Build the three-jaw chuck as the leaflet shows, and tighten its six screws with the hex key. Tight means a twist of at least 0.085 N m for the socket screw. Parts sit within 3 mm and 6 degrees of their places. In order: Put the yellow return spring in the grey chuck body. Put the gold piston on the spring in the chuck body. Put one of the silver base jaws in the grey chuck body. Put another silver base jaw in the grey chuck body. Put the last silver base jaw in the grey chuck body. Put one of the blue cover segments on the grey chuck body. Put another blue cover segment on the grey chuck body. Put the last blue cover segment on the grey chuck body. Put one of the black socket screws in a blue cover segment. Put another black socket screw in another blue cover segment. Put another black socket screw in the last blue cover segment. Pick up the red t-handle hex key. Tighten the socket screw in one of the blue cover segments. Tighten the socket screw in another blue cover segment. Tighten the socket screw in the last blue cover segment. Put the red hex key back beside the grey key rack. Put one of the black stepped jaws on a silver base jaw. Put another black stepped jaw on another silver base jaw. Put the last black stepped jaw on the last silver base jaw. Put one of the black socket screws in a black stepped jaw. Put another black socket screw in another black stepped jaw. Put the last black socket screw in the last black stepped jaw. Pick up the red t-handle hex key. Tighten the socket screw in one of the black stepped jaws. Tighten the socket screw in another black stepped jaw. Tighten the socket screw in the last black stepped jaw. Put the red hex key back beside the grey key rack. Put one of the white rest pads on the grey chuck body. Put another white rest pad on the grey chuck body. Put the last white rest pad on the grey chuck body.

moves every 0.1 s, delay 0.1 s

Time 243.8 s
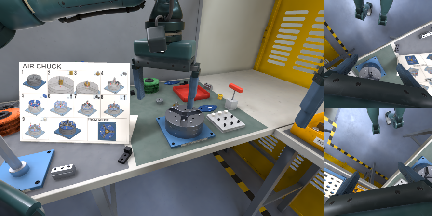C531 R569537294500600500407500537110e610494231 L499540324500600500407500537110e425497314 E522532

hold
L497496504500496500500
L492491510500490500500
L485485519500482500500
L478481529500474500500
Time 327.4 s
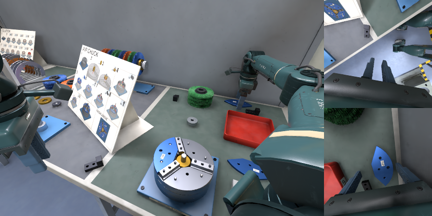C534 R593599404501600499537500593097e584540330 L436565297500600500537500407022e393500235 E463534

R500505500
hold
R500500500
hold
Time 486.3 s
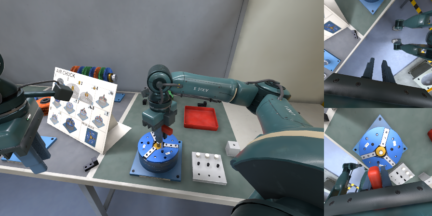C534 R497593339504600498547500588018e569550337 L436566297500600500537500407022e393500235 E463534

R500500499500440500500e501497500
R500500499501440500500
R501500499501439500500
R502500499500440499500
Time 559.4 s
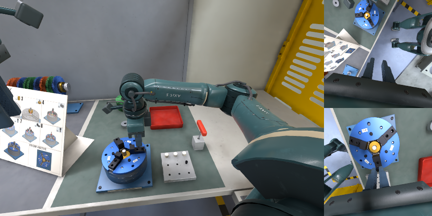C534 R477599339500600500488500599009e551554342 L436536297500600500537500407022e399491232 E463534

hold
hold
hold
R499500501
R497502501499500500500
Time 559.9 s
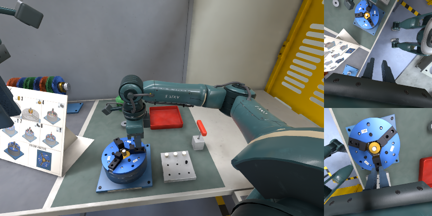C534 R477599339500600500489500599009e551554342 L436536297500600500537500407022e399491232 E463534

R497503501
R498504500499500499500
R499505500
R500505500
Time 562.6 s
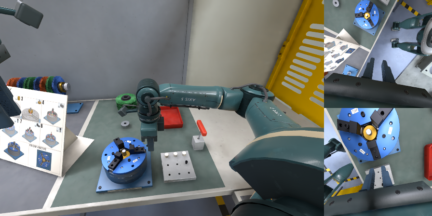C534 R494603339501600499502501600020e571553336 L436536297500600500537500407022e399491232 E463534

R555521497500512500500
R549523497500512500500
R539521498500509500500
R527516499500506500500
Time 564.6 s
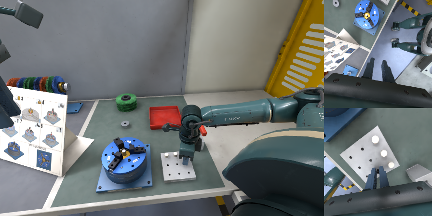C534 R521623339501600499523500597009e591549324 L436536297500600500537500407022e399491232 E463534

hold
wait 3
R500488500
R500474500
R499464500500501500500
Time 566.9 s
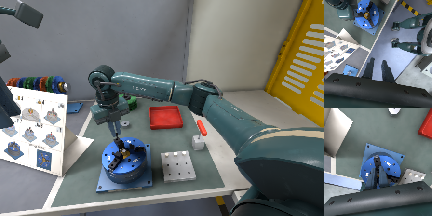C534 R455598349502600498580500559009e528553342 L436536297500600500537500407022e399491232 E463534

R500505501500500500500
hold
hold
hold
R501501499
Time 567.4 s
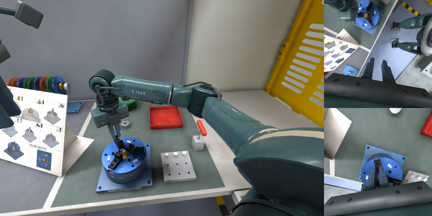C534 R455600349502600498581500559009e528555342 L436536297500600500537500407022e399491232 E463534

R502502498501500500500
R503504498
R502505499
R501505500
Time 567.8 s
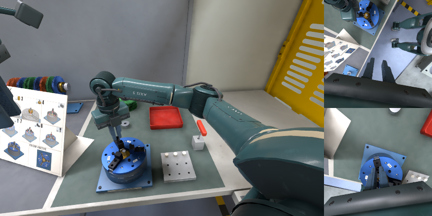C534 R455601349501600499581499559009e529555342 L436536297500600500537500407022e399491232 E463534

R500505500
R500505500
R500505500
R500505500500500501500
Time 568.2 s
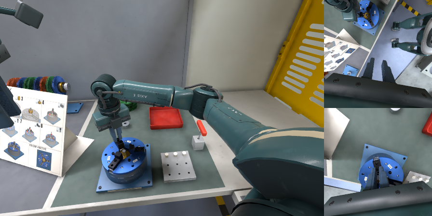C534 R455603349502600499581499559009e529556342 L436536297500600500537500407022e399491232 E463534

R500505500
R500505500
R500505500
hold
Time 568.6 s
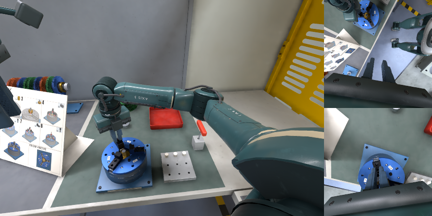C534 R455605349501600499581500559009e529557341 L436536297500600500537500407022e399491232 E463534

R500502500
hold
hold
R500500500
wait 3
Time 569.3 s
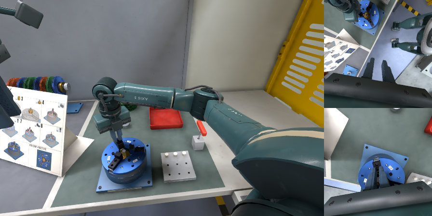C534 R455605349501600499581500559009e529557341 L436536297500600500537500407022e399491232 E463534

R500500500500500500511
hold
hold
hold
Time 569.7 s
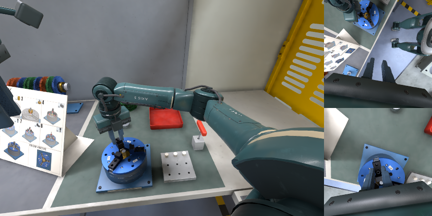C534 R455605349501600499581500559020e529557341 L436536297500600500537500407022e399491232 E463534

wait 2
R500498500
R500494500
R503486501
R511478502500502500500
R524476503500504500500
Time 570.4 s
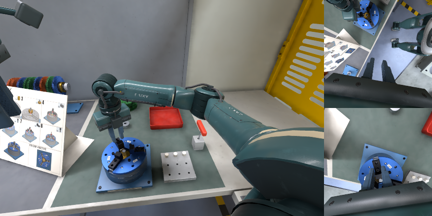C534 R457600349501600499581500558020e531555342 L436536297500600500537500407022e399491232 E463534

R541485506500507500500
R555494508500510499500
R561497509500511499500
R560496508500511500500
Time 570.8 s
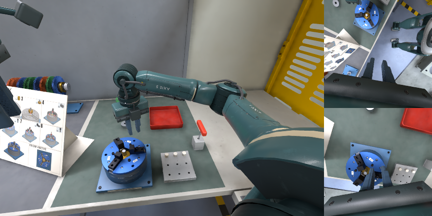C534 R478595352501600500588499547020e551553342 L436536297500600500537500407022e399491232 E463534

R560495508500511500500
R561495509500511500500
R561495509500511500500
R561496509500511499500
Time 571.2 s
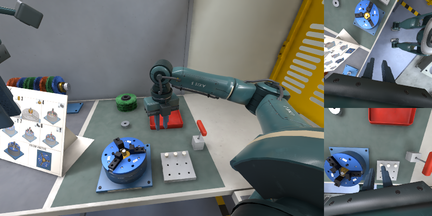C534 R504593356500600500595500532020e575549335 L436536297500600500537500407022e399491232 E463534

R560496509500511499500
R560498509499511500500
R554499508500509500500
R546499506500508500500
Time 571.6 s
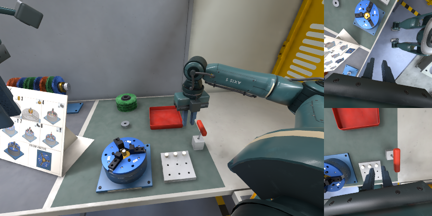C534 R526592359500600500598500519020e589544326 L436536297500600500537500407022e399491232 E463534

R534499504500506499500
R522500503500504500500
R510501502
hold
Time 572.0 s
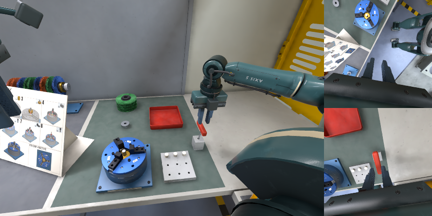C534 R538592360500600500599500512020e599539317 L436536297500600500537500407022e399491232 E463534

hold
R499506502499500499518
R499513504
R499519504499499499500
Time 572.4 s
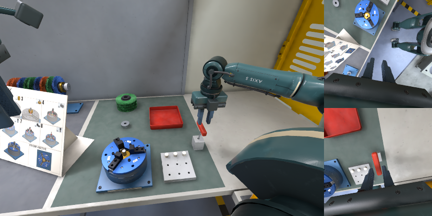C534 R538594361501600499599499512033e598540317 L436536297500600500537500407022e399491232 E463534

R499521503
R499524501499500500500
R500524501
R500524500
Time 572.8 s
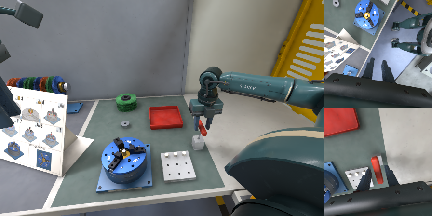C534 R538604362502600498599499512038e597541318 L436536297500600500537500407022e399491232 E463534

R500524500
R499522500
R499519500
R500511500
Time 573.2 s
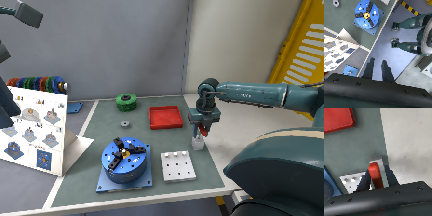C534 R538613362502600498599499512038e596543319 L436536297500600500537500407022e399491232 E463534

hold
hold
R500500500
R500500500500500500462
hold
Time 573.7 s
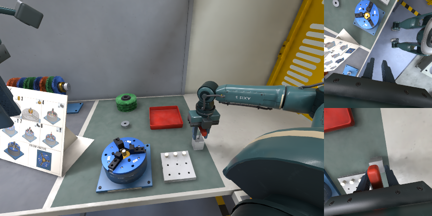C534 R538614362502600498599499512038e596543319 L436536297500600500537500407022e399491232 E463534

hold
hold
hold
hold
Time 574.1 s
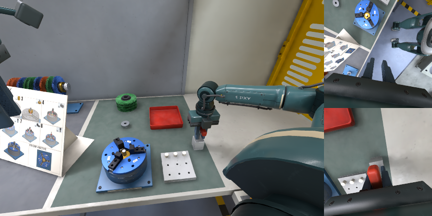C534 R538614362501600498599499512018e596543319 L436536297500600500537500407022e399491232 E463534

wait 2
R501491500
R501482500
R501474500
R501472499
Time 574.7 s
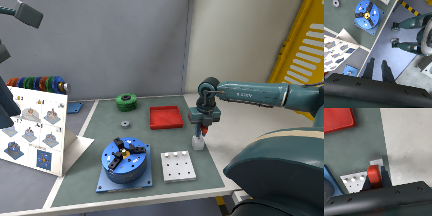C534 R538609362501600498599499512018e597542319 L436536297500600500537500407022e399491232 E463534

R501471499
R500471499501499500500
R496471499500494500500
R492473497500487500500
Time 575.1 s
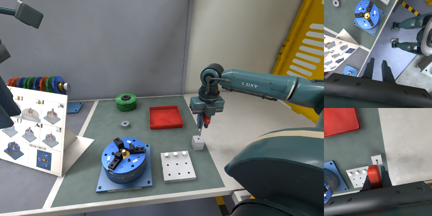C534 R538597362501600499599499513018e598541318 L436536297500600500537500407022e399491232 E463534

R485481495500478500500
R480489493500470500500
R477495492499464500500
R476497492500462501500
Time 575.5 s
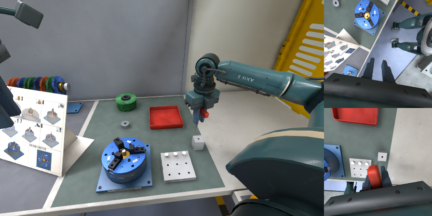C534 R531590359502600499588499547018e595542321 L436536297500600500537500407022e399491232 E463534

R476498491500462501500e488503512
R476498491500462500500
R476497492500462500500
R476497492500462500500
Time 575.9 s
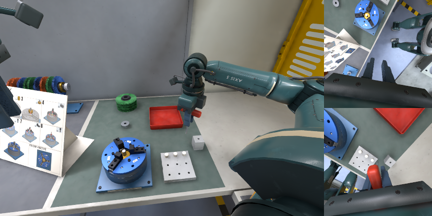C534 R521589356502600499549500587018e589544326 L436536297500600500537500407022e399491232 E463534

R477496492500462501500
R476496491499462501500
R476496491499462500500
R476496491500462500500
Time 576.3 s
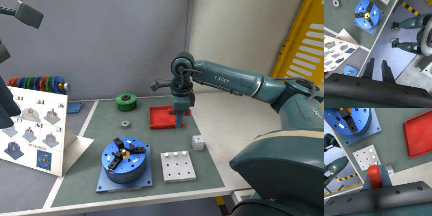C534 R510587352501600498489502599018e580547332 L436536297500600500537500407022e399491232 E463534

R477496492500462500500
R477496492500462501500e480500510
R476496492500462501500
R476496491500462500500
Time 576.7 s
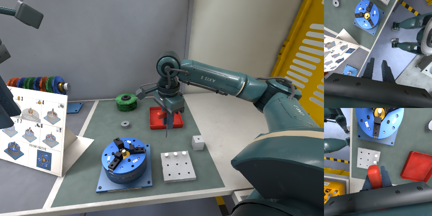C534 R501586349501600499444501583018e573548336 L436536297500600500537500407022e399491232 E463534

R476497491500462500500
R476498492500462500500
R476498492500462500500e478491508
R476498492500462500500
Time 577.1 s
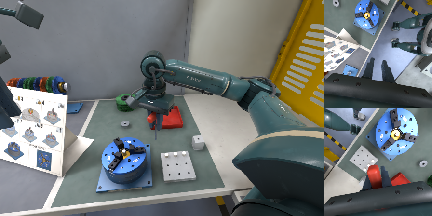C534 R491585345501600499408502540018e563549340 L436536297500600500537500407022e399491232 E463534

R476498492500462501500
R476499491500462501500e478495505
R478499492500465500500e480490504
R481500493500469500500e482493503 Le500500499
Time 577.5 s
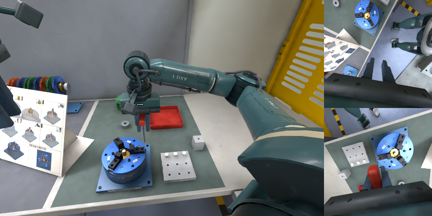C534 R480585341501600500402501480018e552546343 L436537297500600500537500407022e399491232 E463535

R485502495500476501500e486500502
R490504496500484500500e490503501
R495501499500493500500e495499501
Le500502500
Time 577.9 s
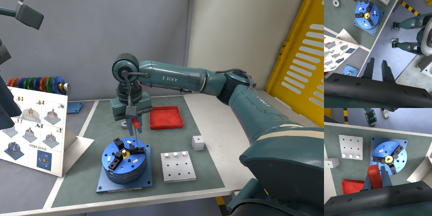C534 R475586340501600500410501456018e548545343 L436537297500600500537500407022e399491231 E463534

R500500500
hold
R501502499500499500500
hold
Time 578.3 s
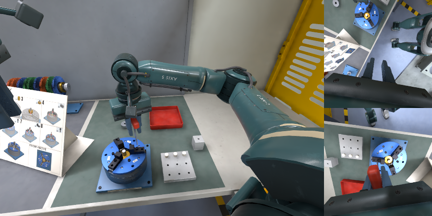C534 R475585340501600500410501456018e548544343 L436536297500600500537500407022e399491232 E463534

R500501500
R500504500501500501500
R499507500
R500507500502501502500
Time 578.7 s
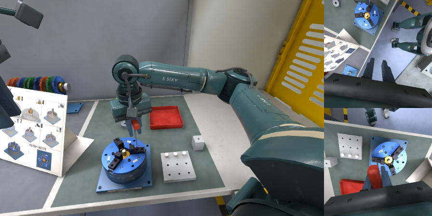C534 R475587340500600501411500455018e549544343 L436536297500600500537500407022e399491232 E463534

R500507500
R500507500501500501500
R500507500
R500508500
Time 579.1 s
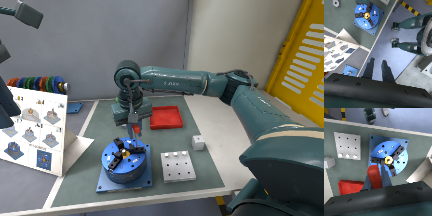C534 R475590340498600502410500456018e550545343 L436536297500600500537500407022e399491232 E463534

R500506500
hold
R500507500500500500500
hold
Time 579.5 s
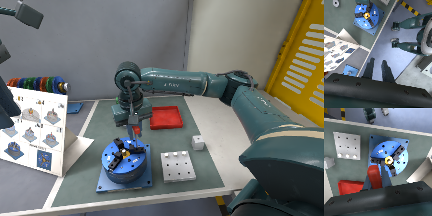C534 R475590340498600503410500456018e550546343 L436536297500600500537500407022e399491232 E463534

hold
R500504500
R500502500
R500501500
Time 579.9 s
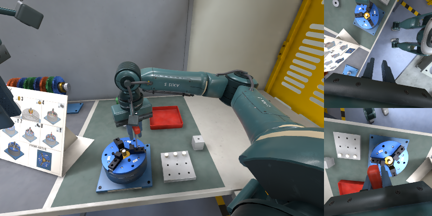C534 R475590340498600503410500456018e550546343 L436536297500600500537500407022e399491232 E463534

R500500500
R500501500
R500502500
R500504500
R500506500
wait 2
R500502501
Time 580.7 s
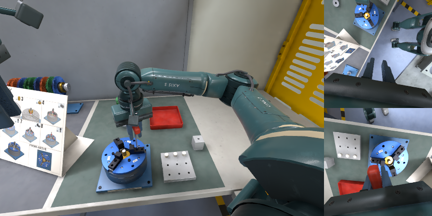C534 R475590340498600503410500456018e550546343 L436536297500600500537500407022e399491232 E463534

R500498501
R500494500
R500490500
R500490499
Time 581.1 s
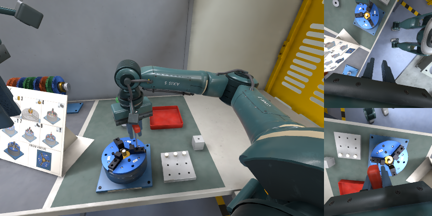C534 R475588340498600503410500456018e550545343 L436536297500600500537500407022e399491232 E463534

R500492500
hold
hold
hold
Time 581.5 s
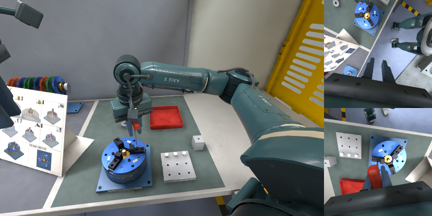C534 R475586340498600503410500456018e550544343 L436536297500600500537500407022e399491232 E463534

R499503501500502501500
R499507501500503501500
R500509501500503501500
R500509501500503501500
R500509501
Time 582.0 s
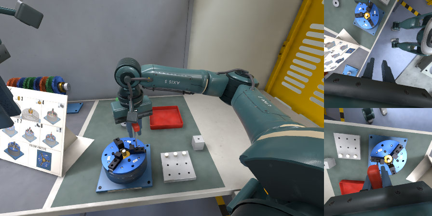C534 R475589340497600503409498459018e550546343 L436536297500600500537500407022e399491232 E463534

R500509500
R500506500
hold
hold
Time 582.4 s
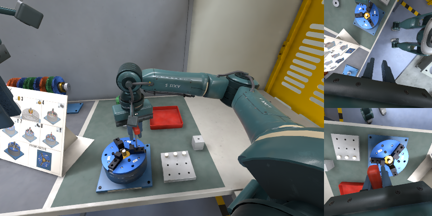C534 R475591340497600503408498460018e551547343 L436536297500600500537500407022e399491232 E463534

R499503501500523500500
R500503500500545500500
R500503500500555500500
R500502500499556501500
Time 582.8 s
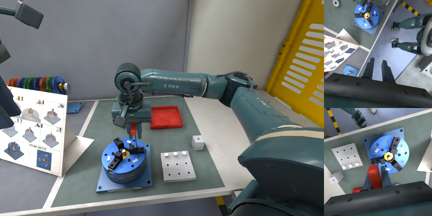C534 R475591340499600504401499510018e549547343 L436536297500600500537500407022e399491232 E463534

R500502501499557501500
R499502500499557501500
R499502500499557500500
R499502500499557500500
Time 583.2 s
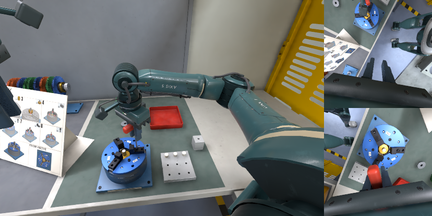C534 R475591340503600502439500579018e547548343 L436536297500600500537500407022e399491232 E463534

R499502500499557501500
R499502500500556501500
R499502500500557500500
R499502500499557500500
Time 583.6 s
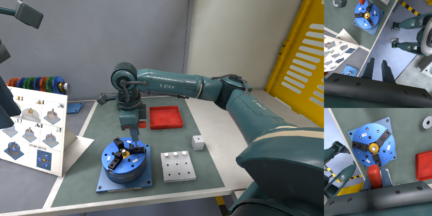C534 R475591340504600499516500599018e546549343 L436536297500600500537500407022e399491232 E463534

R499502501500557501500
R499501501500557501500
R499501501500557500500
R499501501499557500500
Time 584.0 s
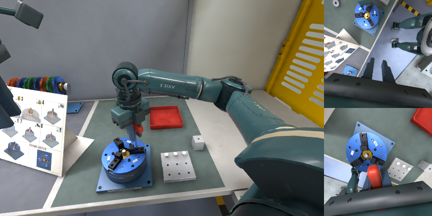C534 R475591340503600496577501564018e547550343 L436536297500600500537500407022e399491232 E463534

R500501501499557500500
R500501501500557500500
R499501500500557500500e505498500
R499501501500556499500
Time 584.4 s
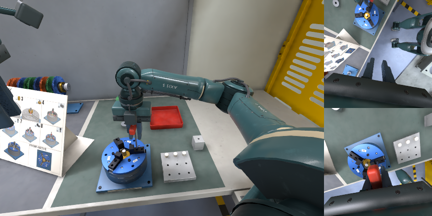C534 R475591340499600494599500487018e548552343 L436536297500600500537500407022e399491232 E463534

R499501501499556499500
R500501501499552500500
R500499501500533500500
R500497501
